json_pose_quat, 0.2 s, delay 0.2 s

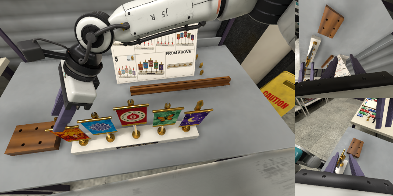R 341 193 221, -18 61 -77, 96 28 -1, 41. L 462 411 263, 42 -53 -74, 78 62 0, 51. Base. Head -10 55. Camera 141 -12 553, 56 -10 -82, -17 -99 0
{"right": {"position": [0.341, 0.193, 0.221], "rotation": [0.275, -0.565, -0.751, -0.203], "gripper": 0.041}, "left": {"position": [0.462, 0.411, 0.263], "rotation": [0.323, 0.405, 0.841, -0.158], "gripper": 0.051}, "base": [0.000, 0.000, 0.000], "head": [-0.172, 0.960]}

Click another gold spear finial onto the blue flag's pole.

{"right": {"position": [0.341, 0.191, 0.271]}}
